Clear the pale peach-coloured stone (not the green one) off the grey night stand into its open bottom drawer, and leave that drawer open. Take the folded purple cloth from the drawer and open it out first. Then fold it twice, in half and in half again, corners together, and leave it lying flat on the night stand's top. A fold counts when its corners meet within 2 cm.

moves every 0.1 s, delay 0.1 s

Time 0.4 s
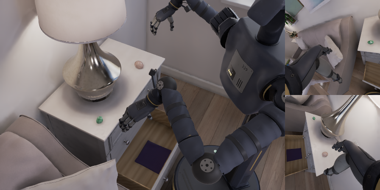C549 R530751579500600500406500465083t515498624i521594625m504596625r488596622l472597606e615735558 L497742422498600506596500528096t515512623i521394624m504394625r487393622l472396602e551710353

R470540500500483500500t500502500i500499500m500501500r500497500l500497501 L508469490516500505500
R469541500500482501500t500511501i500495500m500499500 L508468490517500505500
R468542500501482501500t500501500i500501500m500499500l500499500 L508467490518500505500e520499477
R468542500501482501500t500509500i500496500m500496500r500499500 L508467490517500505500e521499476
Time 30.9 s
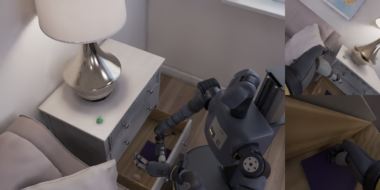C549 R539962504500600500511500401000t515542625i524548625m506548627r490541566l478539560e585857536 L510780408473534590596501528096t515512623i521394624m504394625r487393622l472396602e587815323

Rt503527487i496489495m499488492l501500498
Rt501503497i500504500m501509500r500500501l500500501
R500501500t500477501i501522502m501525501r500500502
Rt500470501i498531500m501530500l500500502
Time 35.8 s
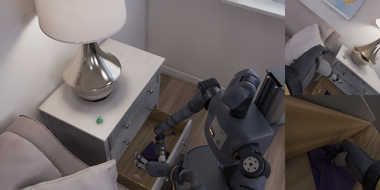C549 R539962504500600500511500401000t515538626i524552626m507549627r490540566l479539560e585857536 L510780408473534590596501528096t515512623i521394624m504394625r487393622l472396602e587815323

Rt501519493i497493497m499491495r500500499l500500499
Rt503531486i496488494m498485491r500500497l500500497
Rt504538480i495484492m497481488l501500497
Rr500500497
Ri495487494r500500497l501501498
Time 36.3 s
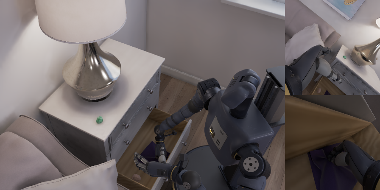C549 R539963504500600500511500401000t515541625i524547624m506549626r490540563l479539557e585857536 L510780408473534590596501528096t515512623i521394624m504394625r487393622l472396602e587815323

Rt503533482l500500498
Rr500500497l500500498
Ri496485492l500500498
Rr500501497l500501498
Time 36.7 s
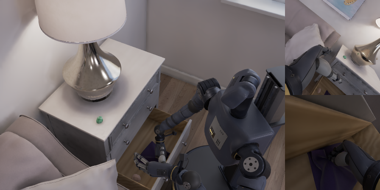C549 R539962504500600500511500401000t516543624i523549625m506549626r490540560l479539554e585857536 L510780408473534590596501528096t515512623i521394624m504394625r487393622l472396602e587815323

Rl500501498
Rl500501498
Rr499501498
Rl500501499
Rr499501499
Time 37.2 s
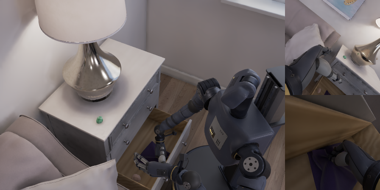C549 R539962504500600500511500401000t516543624i522550625m506549626r490542557l478541552e585857536 L510780408473534590596501528096t515512623i521394624m504394625r487393622l472396602e587815323

Rr500502499
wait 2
R498489501
R497477502500501500500
R495467502500503500500
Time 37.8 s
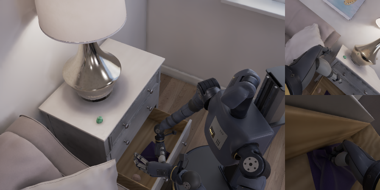C549 R538959504500600500511500401000t516544624i522550625m506549626r490543556l478542551e586856537 L510780408473534590596501528096t515512623i521394624m504394625r487393622l472396602e587815323

R493462502500505500500
R489459504500508500500
R487459504500510499500
R489467503499509499500
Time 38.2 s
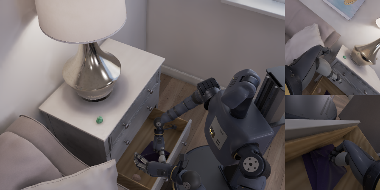C549 R534942506500600500501500400000t516544624i522551625m506549626r490543556l478542551e592850548 L510780408473534590596501528096t515512623i521394624m504394625r487393622l472396602e587815323

R492477502499507500500
R496488501
hold
Rt502531483
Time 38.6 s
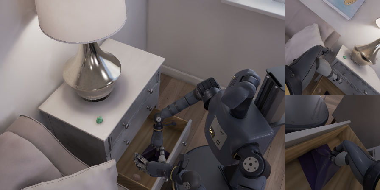C549 R531934506500600500493500400000t517545624i522552626m506547626r490543556l478542551e594846552 L510780408473534590596501528096t515512623i521394624m504394625r487393622l472396602e587815323

hold
hold
hold
hold
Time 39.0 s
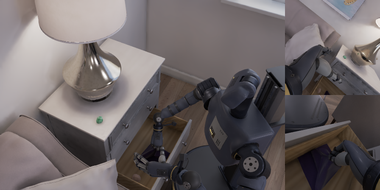C549 R531934506500600500493500400000t517545624i522552626m506547626r490543556l478542551e594846552 L510780408473534590596501528096t515512623i521394624m504394625r487393622l472396602e587815323

hold
hold
hold
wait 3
R498488499500501500500
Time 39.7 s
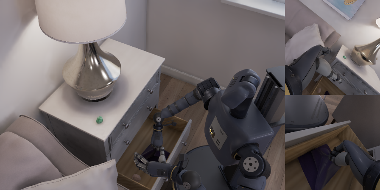C549 R531934506500600500493500400000t517545624i522552626m506547626r490543556l478542551e594846552 L510780408473534590596501528096t515512623i521394624m504394625r487393622l472396602e587815323

R496475497500502500500
R495462495501503500500
R494454494501503500500
R493449493500503500500
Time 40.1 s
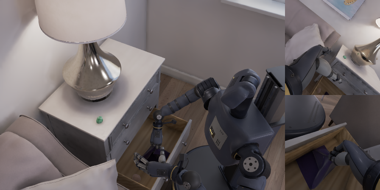C549 R530924505500600500490500400000t517545624i522552626m506547626r490543556l478542551e595843556 L510780408473534590596501528096t515512623i521394624m504394625r487393622l472396602e587815323

R492448493499504499500
R493448492499504499500e498488511
R493448492499503500500
R493448491499503500500
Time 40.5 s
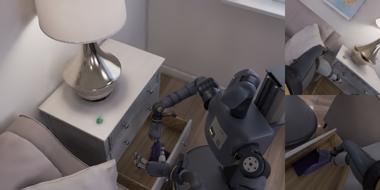C549 R527901502500600500485500401000t517545624i522552626m506547626r490543556l478542551e595836563 L510780408473534590596501528096t515512623i521394624m504394625r487393622l472396602e587815323

R493448491498503500500
R493448491497503500500
R494448490497503501500
R494449489496503501500e487495504
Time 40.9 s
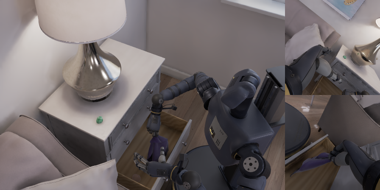C549 R523877498499600497480497402000t517545624i522552626m506547626r490543556l478542551e591831567 L510780408473534590596501528096t515512623i521394624m504394625r487393622l472396602e587815323

R493449489495503501500e484496502
R493449489495503501500e480494502
R494448488495502501500
R494448488495502501500
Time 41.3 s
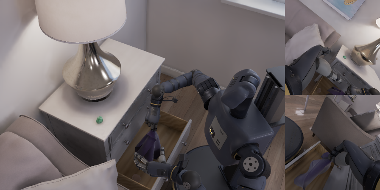C549 R520854493497600491475490404000t517545624i522552626m506547626r490543556l478542551e584828569 L510780408473534590596501528096t515512623i521394624m504394625r487393622l472396602e587815323

R494449489495502501500
R494449489495503501500
R494449488495503501500
R494449489494502501500
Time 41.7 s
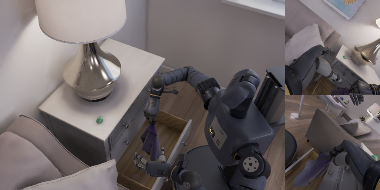C549 R518831487495599484472483405000t517545624i522552626m506547626r490543556l478542551e572822571 L510780408473534590596501528096t515512623i521394624m504394625r487393622l472396602e587815323

R494449489494502501500
R494449489494502502500
R495449489493502502500
R495449490492502502500
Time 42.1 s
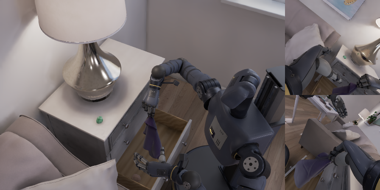C549 R515808482492597476470475408000t517545624i522552626m506547626r490543556l478542551e560807574 L510780408473534590596501528096t515512623i521394624m504394625r487393622l472396602e587815323

R494448490492502503500
R495448490492501503500
R495449490492501503500e517430506
R495449490491502503500e517440500
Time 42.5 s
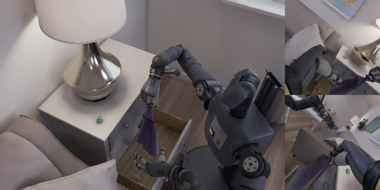C549 R512785477487593466469464412000t517545624i522552626m506547626r490543556l478542551e559783578 L510780408473534590596501528096t515512623i521394624m504394625r487393622l472396602e587815323

R495449490490501503500
R494449490490501503500
R494449490491501503500
R495449490491501504500
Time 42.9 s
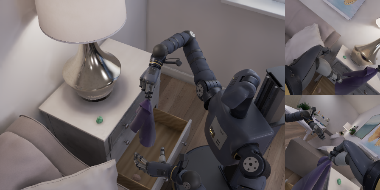C549 R510762472482587454469451419000t517546623i522553626m506546625r490543556l478542551e565760577 L510780408473534590596501528096t515512623i521394624m504394625r487393622l472396602e587815323

R495449491491502504500m498487491
R495449491491502503500
R495449490491501503500t505526485m499495496e493483490
R495449490491501504500m499496497e489487490
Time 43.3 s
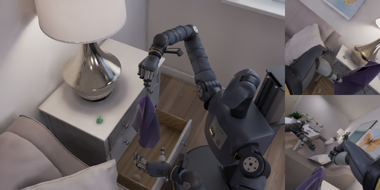C549 R507738468476579444470439427000t514550622i522553626m505536619r490543556l478542551e565748572 L510780408473534590596501528096t515512623i521394624m504394625r487393622l472396602e587815323

R495450491491501504500e489487489
R496452491491501503500t501502499i500493497m501511504r500499501l500500501e489487488
R496456491492501503500r500498503l501499502e488489488
R496466493494501502500t501505498i499491497m501508504r500498504l501499503e491491490
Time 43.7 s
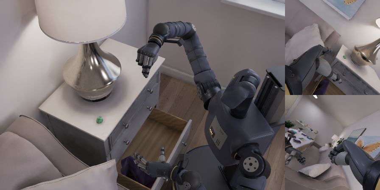C549 R505716463472570434473429436000t515550622i523554626m505537619r490543556l478542551e561742567 L510780408473534590596501528096t515512623i521394624m504394625r487393622l472396602e587815323

R497477496496501501500t502516492i496485494m500501501r500501499l500500499
R499489498497501501500t500509496i497488496m500504503r500501497
Rt499499500i499494498m500508505
R500500501t499495501i500496499m500510506r500501499l500501499
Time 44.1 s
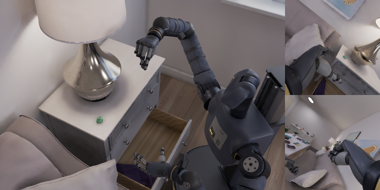C549 R504704461469565430473424441000t515551622i524554626m505539619r490543557l478541552e558738564 L510780408473534590596501528096t515512623i521394624m504394625r487393622l472396602e587815323

Rt499495501r500500502l501500502
R500500500r500499504l501499503
Rt498497500i499496499m499509505r500498504l501498504
Rt498498500m499508505
